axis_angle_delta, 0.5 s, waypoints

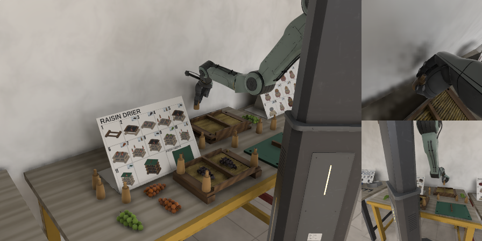R 688 368 121, 6 23 -97, 96 -26 0, 20, tips 19 34 149, 31 73 150, 8 73 150, -13 50 68. Base. Camera -1058 465 782, 91 0 -41, 0 -100 1

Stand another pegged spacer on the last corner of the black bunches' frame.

position: 0.0 0.0 3.7; gripper: 0.5; thumb: 0.3 1.2 -0.3; index: -0.2 -0.8 -0.3; middle: 0.0 -0.4 -0.2; ring: 0.0 0.2 0.0
base: 0.0 0.0 0.0
